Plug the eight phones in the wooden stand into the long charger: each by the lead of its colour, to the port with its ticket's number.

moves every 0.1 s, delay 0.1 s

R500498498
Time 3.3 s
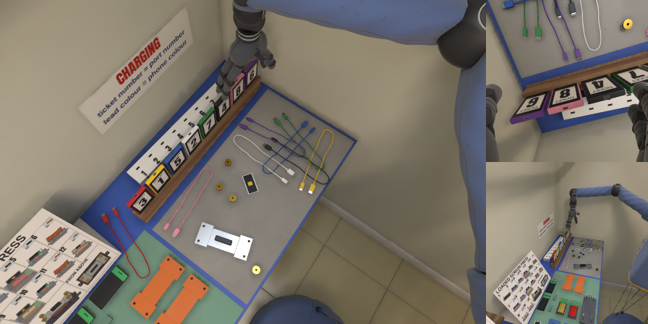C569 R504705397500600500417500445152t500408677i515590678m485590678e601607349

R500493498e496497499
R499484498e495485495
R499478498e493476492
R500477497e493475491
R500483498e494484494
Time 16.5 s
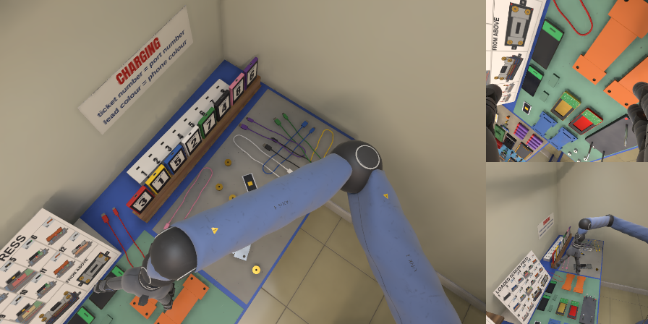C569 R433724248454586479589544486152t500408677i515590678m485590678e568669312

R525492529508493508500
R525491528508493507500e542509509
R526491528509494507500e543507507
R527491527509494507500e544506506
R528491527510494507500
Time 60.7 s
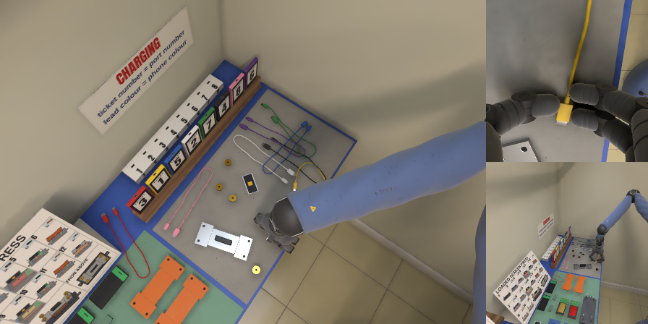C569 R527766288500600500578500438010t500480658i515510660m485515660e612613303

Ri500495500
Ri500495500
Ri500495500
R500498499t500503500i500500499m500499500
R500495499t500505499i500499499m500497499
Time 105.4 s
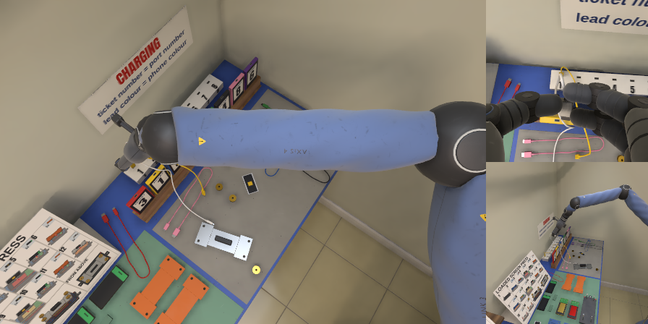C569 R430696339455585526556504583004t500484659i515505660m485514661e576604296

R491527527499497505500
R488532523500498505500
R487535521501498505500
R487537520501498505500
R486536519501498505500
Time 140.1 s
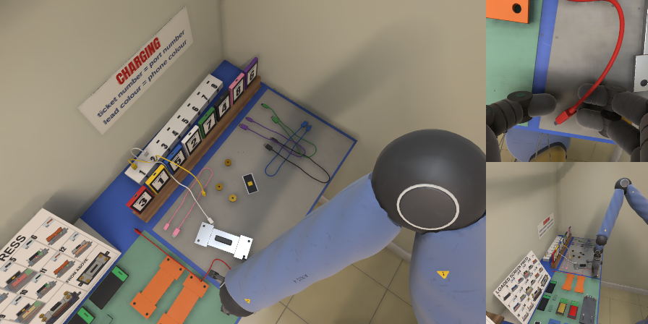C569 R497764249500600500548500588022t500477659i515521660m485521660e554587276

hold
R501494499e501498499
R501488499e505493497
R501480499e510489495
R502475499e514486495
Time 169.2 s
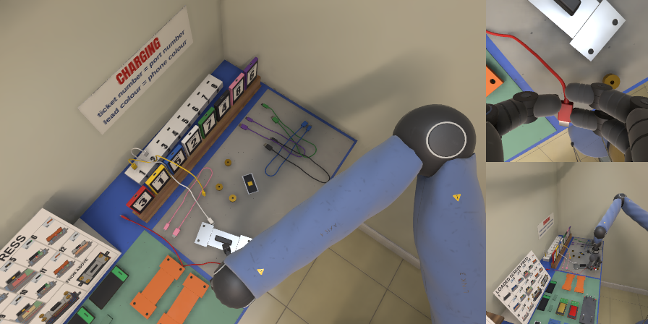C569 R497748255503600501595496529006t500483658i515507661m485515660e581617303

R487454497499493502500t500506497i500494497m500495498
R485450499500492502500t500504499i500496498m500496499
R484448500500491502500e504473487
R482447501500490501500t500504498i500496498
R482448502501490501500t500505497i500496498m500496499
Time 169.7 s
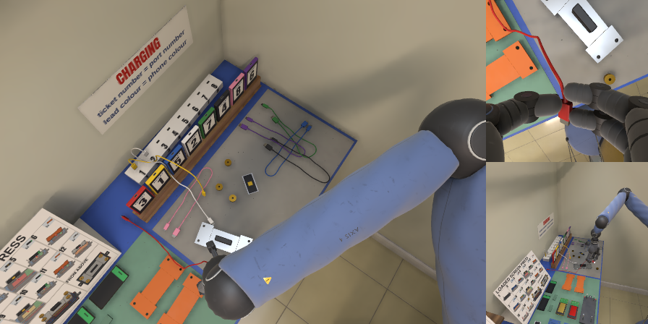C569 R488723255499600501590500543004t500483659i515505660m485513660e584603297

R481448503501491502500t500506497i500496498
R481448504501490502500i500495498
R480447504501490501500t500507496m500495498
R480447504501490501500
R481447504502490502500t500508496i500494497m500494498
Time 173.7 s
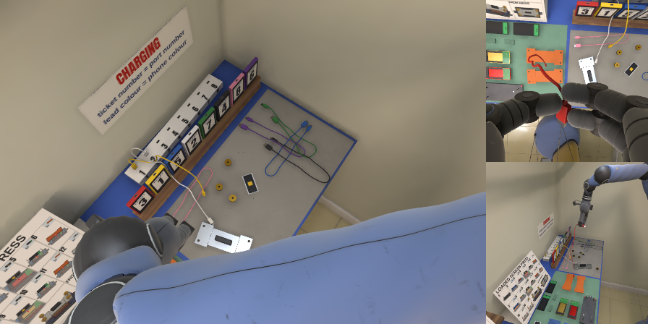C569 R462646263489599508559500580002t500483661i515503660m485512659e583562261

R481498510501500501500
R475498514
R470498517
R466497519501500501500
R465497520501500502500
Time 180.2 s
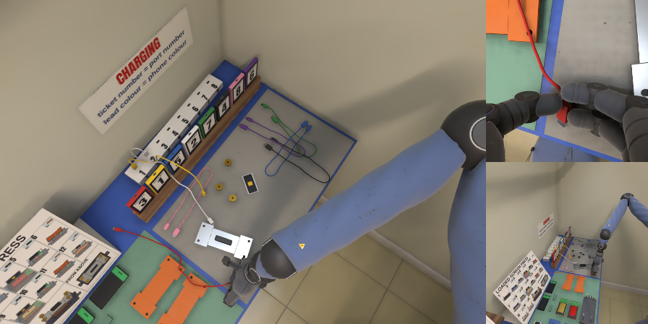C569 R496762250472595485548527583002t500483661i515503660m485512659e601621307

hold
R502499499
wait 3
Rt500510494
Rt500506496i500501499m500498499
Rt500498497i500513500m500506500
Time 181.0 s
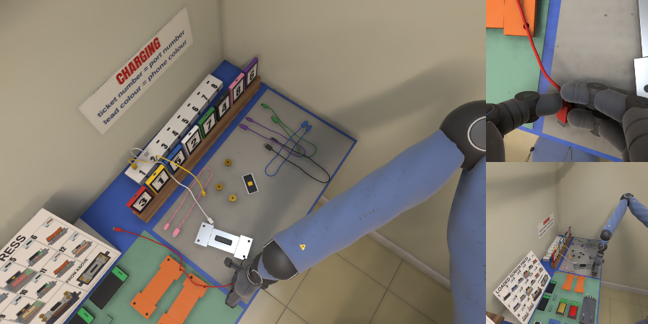C569 R497763250472595485548527583002t500483661i515503660m485512659e601621307

Rt500492498i500516500m500512501
Rt500490499i500517501m500512501
Ri500512501m500508501
Rt500498500m500503500
hold
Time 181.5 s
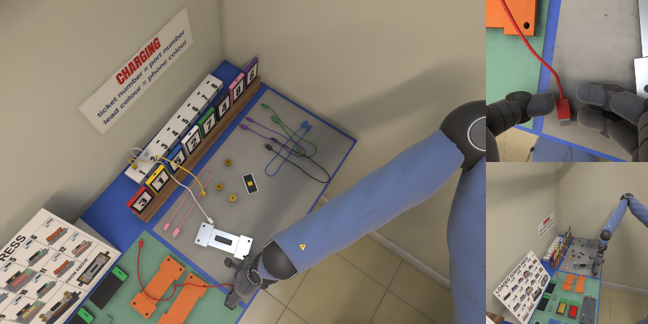C569 R497763250472595485548527583026t500474658i515522660m485524660e601621307

hold
hold
hold
R501498499
R501497499
R500495499501500497500
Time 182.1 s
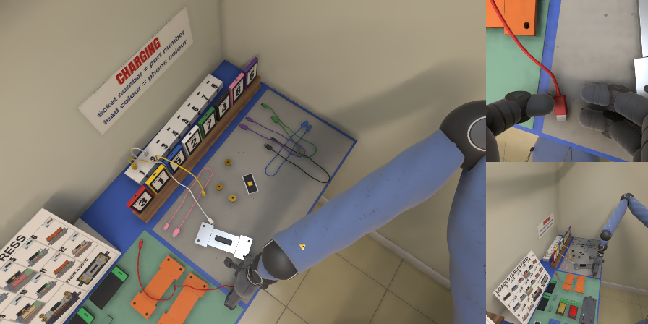C569 R497763250472595485548527583027t500475658i515524660m485524660e601621307

R500493498503500494500
R501490497506500491500
R503486496507500489500
R505483495506501489500
R507482493505501490500
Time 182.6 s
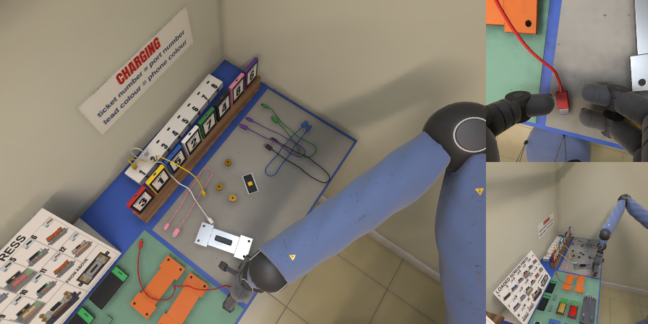C569 R497758249485599493551514585027t500475658i515524660m485524660e591624308

R508483494505501491500
R508484494504500491500
R506488495503500493500e484503499
R504492496502500496500e488496496
R503495497501500498500e493496497
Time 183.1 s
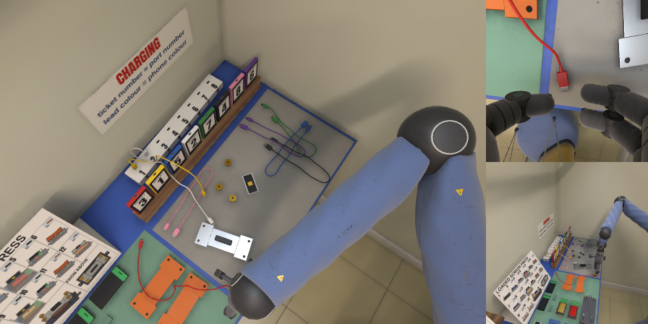C569 R501751247498600499553502585027t500475658i515524660m485524660e583626307

R502497499501500499500e497499499
hold
hold
hold
hold
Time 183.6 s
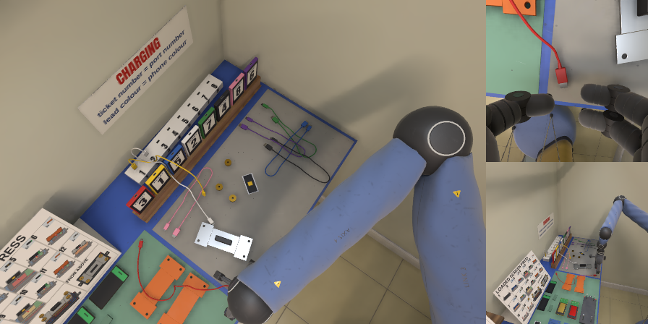C569 R501751247500600500553500585027t500475658i515524660m485524660e582625307

hold
R500499499
hold
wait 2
R500498498500495500500t500503500i500499500
R500498498500489500500t500505499i500498499m500498499
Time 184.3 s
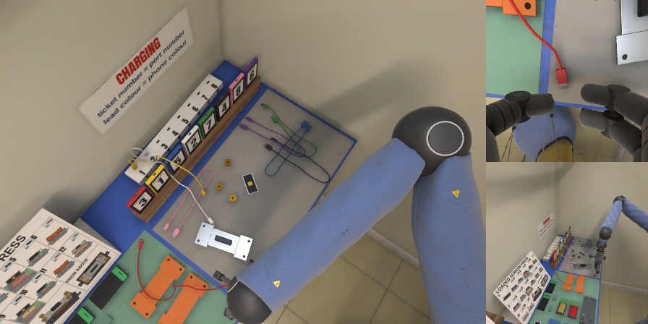C569 R501751246500600500551500586026t500475658i515524660m485524660e582626307

R500499498500482500500t500502500i500499500m500499500
R501499498500478500500t500502499i500498499
R501499498500481500500t500502499i500497499m500498499
R501498498500486500500t500503499m500497499
R501498498500492500500
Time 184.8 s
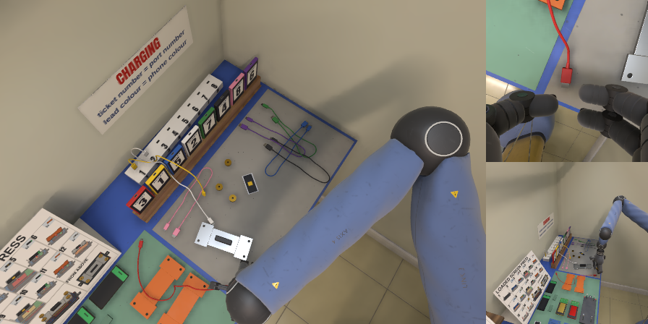C569 R501751246500600500521500598019t500480657i515521659m485522659e581625306

Rt500498501i500500501m500498501
R501499499t500499501m500500501
Rt500498501m500500501
R500499499
R499502499
R496506500
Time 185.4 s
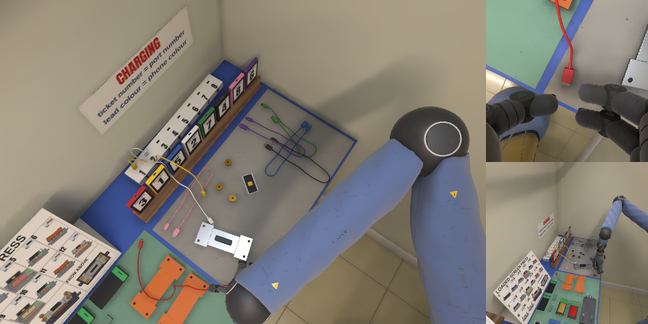C569 R501751246500600500518500598019t500479658i515521660m485521660e580626307

R492513501
R490519501
R490521501
R491519501
R496515500
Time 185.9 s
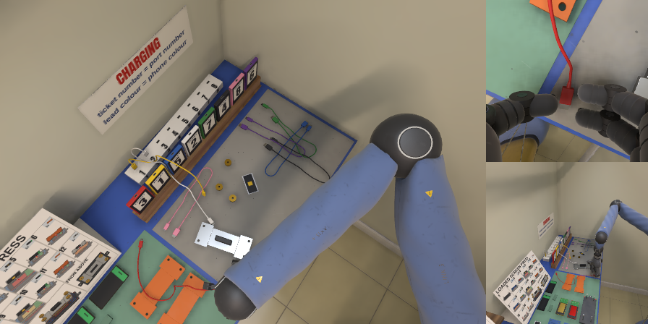C569 R495762247501600500518500598020t500479658i515521660m485521660e575637309

R498512499
R500508499
R501504499
R501501499
hold
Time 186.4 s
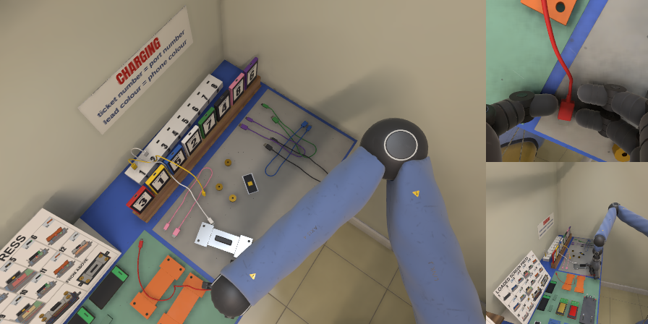C569 R495766247500600500518500598019t500479658i515520660m485521660e573641309

hold
Rt500505500i500495500m500495500
hold
hold
Rt500503500i500496500m500496500
Rt500498501i500496501m500500501
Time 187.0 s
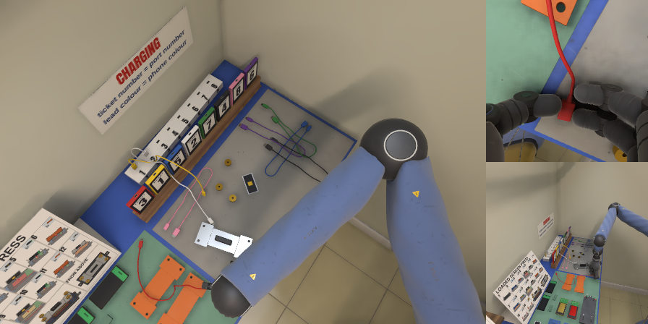C569 R495766247500600500518500598011t500483658i515516660m485517660e573641309

Ri500496500m500501500
Ri500495500
Ri500495500
Ri500495500
Ri500495500
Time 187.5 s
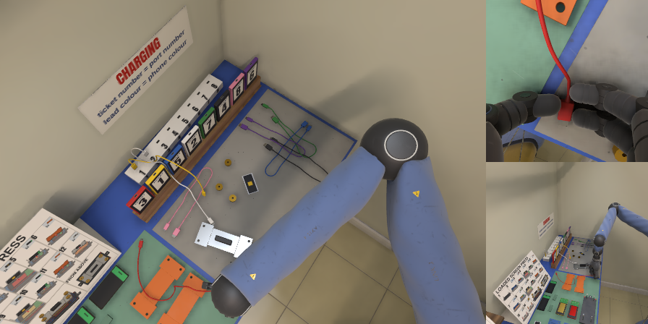C569 R495766247500600500518500598010t500482658i515511660m485517660e573640309

Rt500499500i500495500
Ri500495500
Ri500495500
Rt500501500i500499500
R501498498t500504499i500499499m500498499
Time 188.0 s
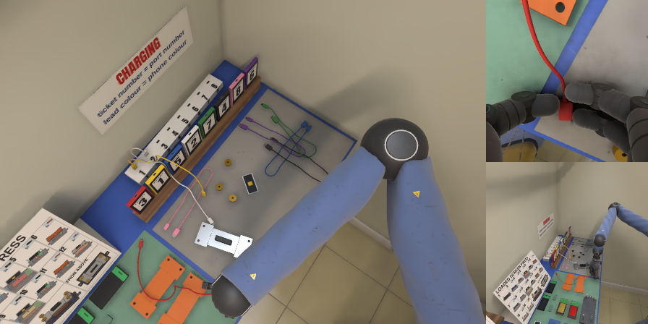C569 R495766247500600500518500598009t500480658i515506660m485517660e573640309

R501495498t500506498i500498498m500497499
R501492499i500497498m500496499
R501490499i500496498
R501488499
R501485499t500504498e502483496
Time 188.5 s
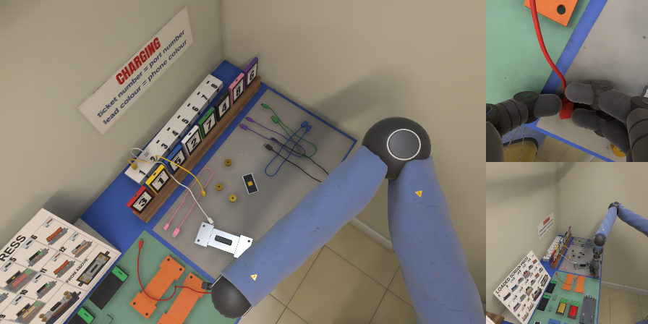C569 R495763247500600500518500598006t500483658i515507660m485516660e574638309

R501482499t500505498i500495498m500497499e501471492
R501480499e503467491
R500482499
hold
hold
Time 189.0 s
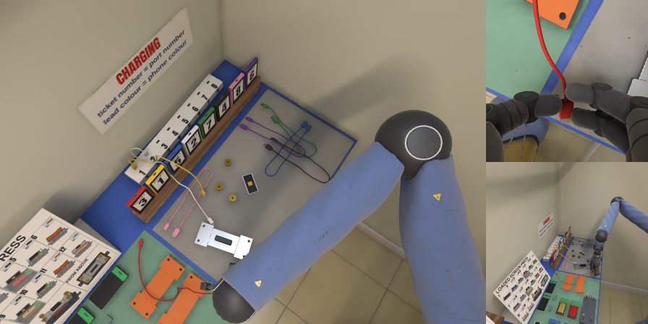C569 R495755247500600500518500598006t500483659i515507661m485516660e575626305

hold
hold
hold
R500494499t500507497i500493496m500495498
R497488499500501500500t500508496
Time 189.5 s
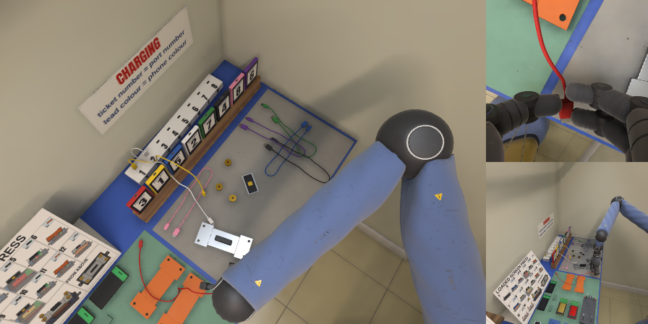C569 R495755247500600500518500598006t500483659i515508661m485515660e575626305

R493480500500503500500i500492495m500494497
R489473501500504500500
R486464502500505500500
R484458502500506500500i500492496
R483454503500506500500
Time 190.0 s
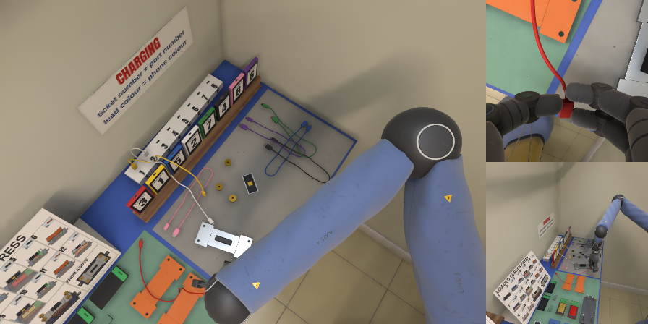C569 R489741248500600500525500597005t500484659i515507661m485515660e575618303

R483453503501506500500
R482451503501506501500
R482449503501506501500t500507497i500493496m500495498
R481447505501506502500t500506497
R481446505501506502500t500507497
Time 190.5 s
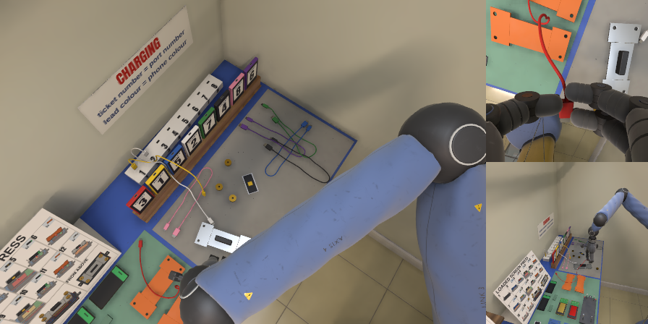C569 R479715250499600501536499593005t500484659i515507661m485515660e575603295

R481445505501506502500t500507496m500494497
R482446505501506502500t500508496i500492495
R482446505501506502500
R483447505501506502500
R487451504501506502500e502462470
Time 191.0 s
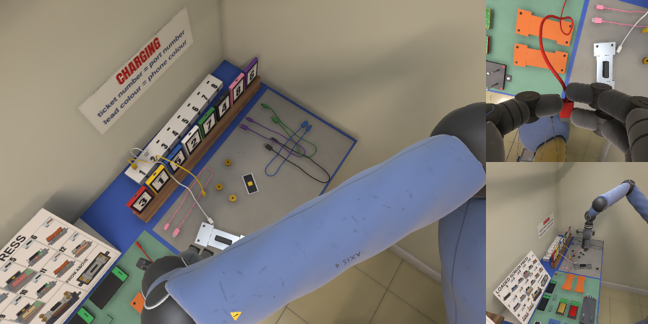C569 R468686254495600503546499589005t500484659i515507661m485515660e576587284

R491453504501505502500e505461468
R495454504502504502500e509463468
R498457505502504503500e511469472
R500458505501504503500e510477478
R501460504501504503500e508485485
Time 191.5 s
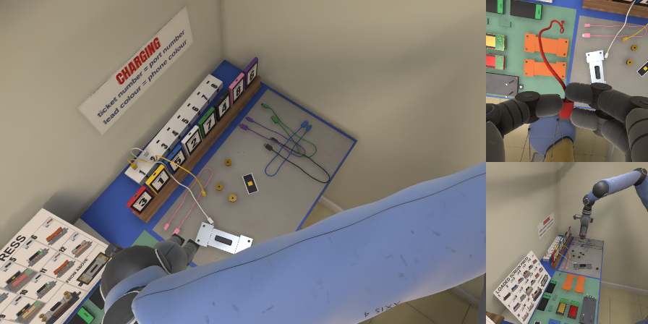C569 R463662257492599506554499584005t500484659i515507661m485515660e581568268

R501464504501504502500
R501470503501503502500
R501477502501502501500
R501485500501501501500
R501492499
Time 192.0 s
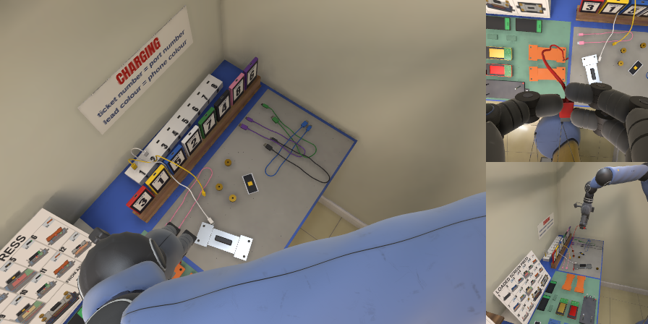C569 R463647259489599508559500581005t500484659i515507661m485515660e584562262

hold
hold
hold
hold
hold
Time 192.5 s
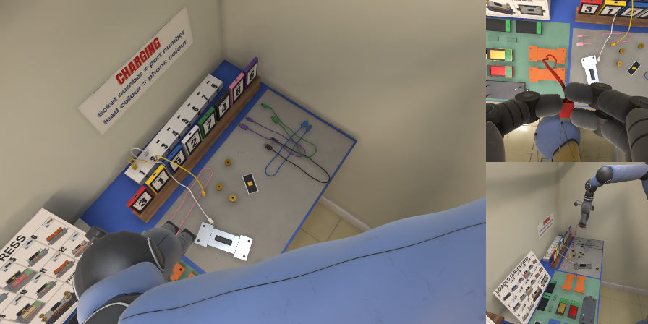C569 R463646259489599508559500581004t500484659i515507661m485515660e584562262

hold
hold
hold
hold
hold
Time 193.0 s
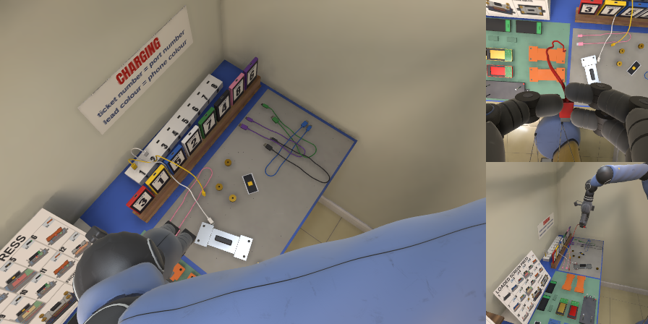C569 R463646259489599508559500581004t500484659i515507661m485515660e584562262

hold
hold
hold
hold
R504499500
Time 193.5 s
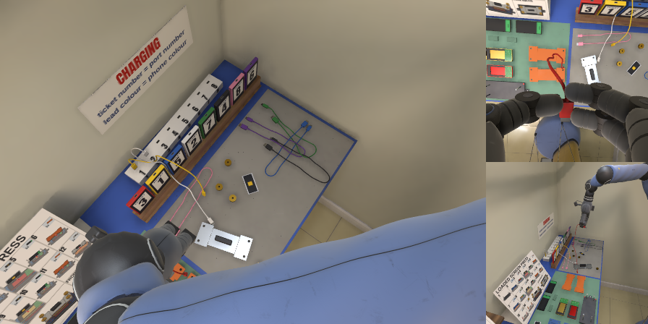C569 R463646259489599508559500581004t500484659i515507661m485515660e584562262

R507499502
R511500504
R515502506
R518504507
R517506508
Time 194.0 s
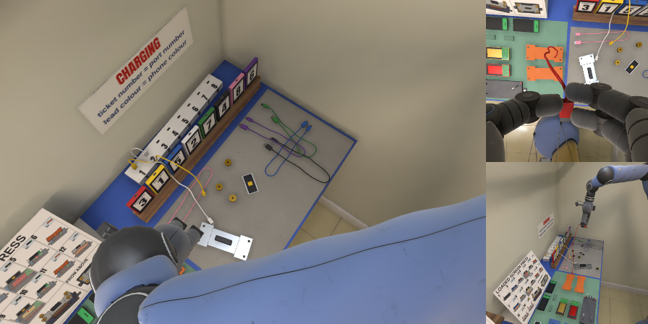C569 R468647261488599508559500581004t500484659i515507661m485515660e590564265

R513510507501501500500
R507513506501501501500
R501516505501500501500
R494518507502500502500
R485517509502500503500
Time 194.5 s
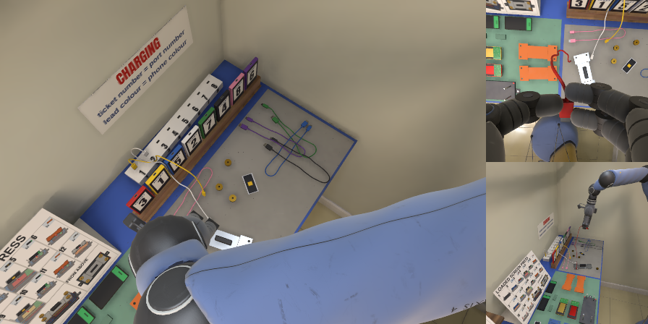C569 R471655266487599509559500581004t500484659i515507661m485515660e592568271

R478514512503500504500
R470513516503500504500
R464512519503500504500
R461513520504500505500
R459515521504500506500
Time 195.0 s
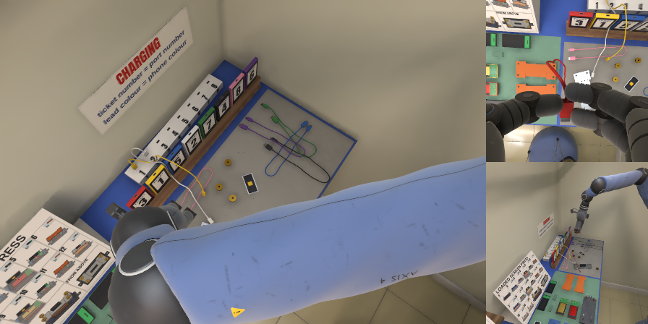C569 R455664275482597514559500580004t500484659i515507661m485515660e580572272

R458519522504500507500
R457522523505500508500
R457524523505500508500
R456526523505499507500e468524510
R457528523505499507500
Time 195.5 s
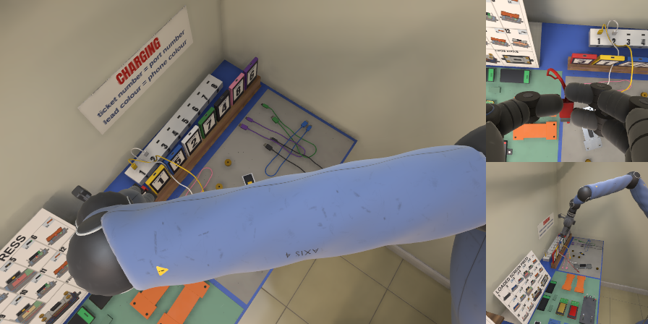C569 R431676287472594521559500580004t500484659i515507661m485515660e563580275

R459529523505500507500
R460530523504500506500
R461531524503500506500
R463533524503500506500
R467533523503500505500
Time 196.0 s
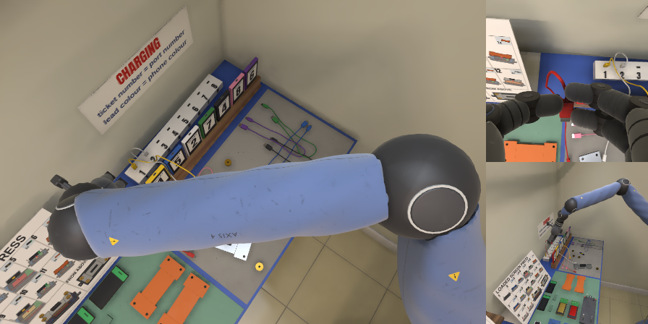C569 R409694301465590526559500581004t500484659i515507661m485515660e546591275

R471533522503500505500
R474532520503500504500
R478529519502500504500
R482524515
R489517511501499503500
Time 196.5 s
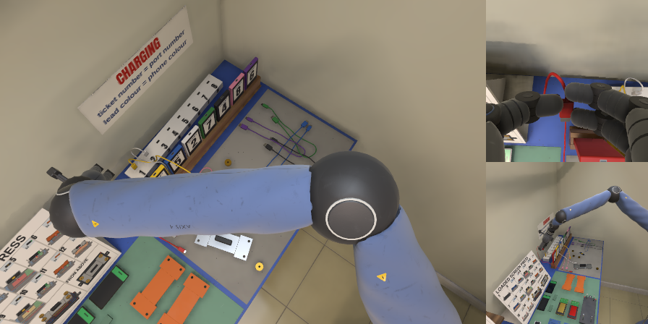C569 R394712312461587530560500580004t500484659i515507661m485515660e532603275

R494509506
R498502503
hold
hold
hold
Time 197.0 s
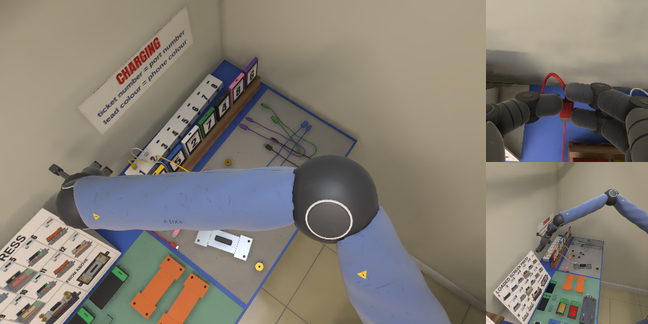C569 R391716315459586530559500581004t500484659i515507661m485515660e531605276

hold
hold
hold
hold
hold
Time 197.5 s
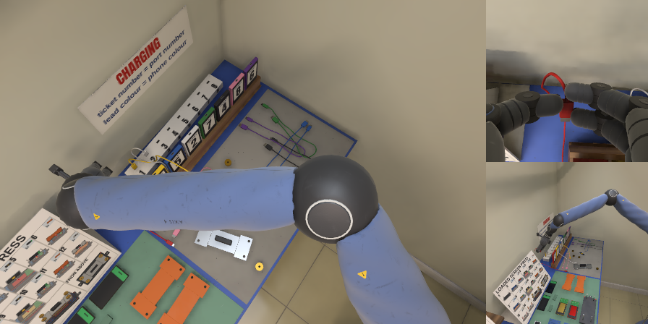C569 R391716315459586530559500581004t500484659i515507661m485515660e531605276

hold
hold
hold
hold
hold
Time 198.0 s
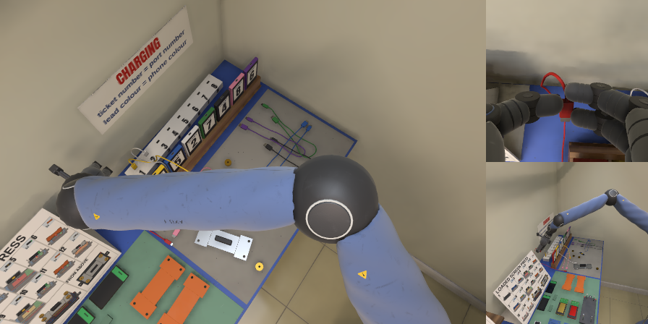C569 R391716315459586530559500581004t500484659i515507661m485515660e531605276

R505497504
R509496510
R515494520e509509512
R520492527e514509515
R524492532e516508516
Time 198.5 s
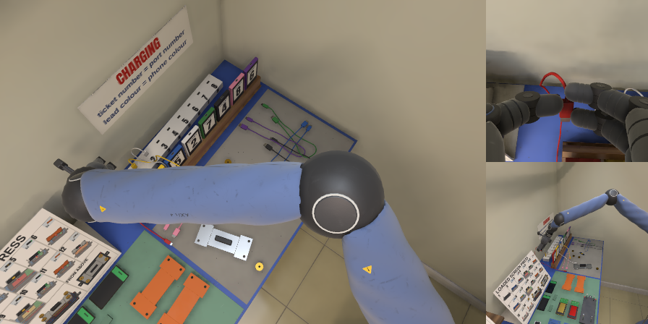C569 R395715322458586530559500581004t500484659i515507661m485515660e537606281

R524491533e516507515
R524492534e516508514
R525494534501501500500e516510514
R526497535502501500500e516510514
R528499536
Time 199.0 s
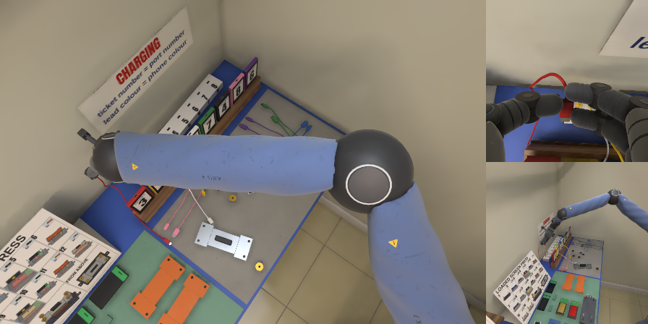C569 R408712340458586531559500581004t500484659i515507661m485515660e549608289

R528500536502500500500
R529501536503501501500
R527502534
R524506531502501501500
R516515525503501501500
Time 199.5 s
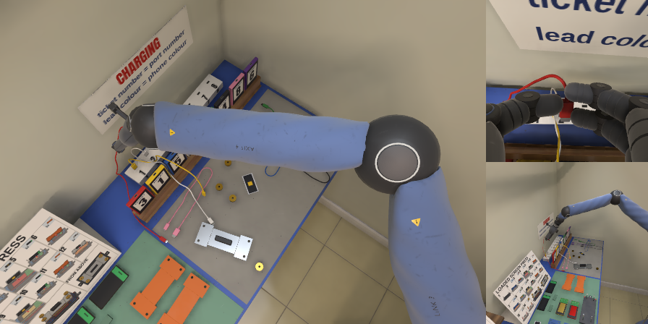C569 R422714360458584534560498580004t500484659i515507661m485515660e561612296

R507525518504500502500
R501533514505500503500
R500536511505501503500e495531511
R499535508504501503500
R497532506503500503500
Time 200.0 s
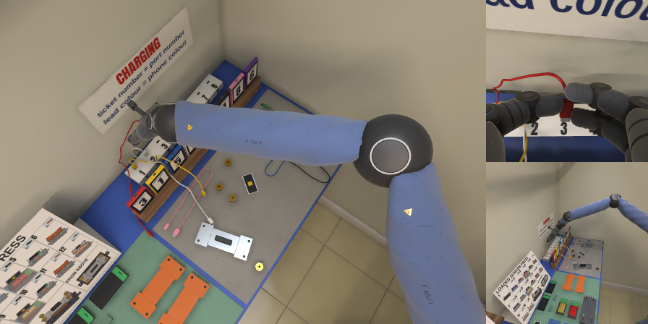C569 R424730369455580540561495579004t500484659i515507661m485515660e561623300

R497528504503500503500
R496526502503500503500
R496524501502500503500
R497521502
R499515502501500502500
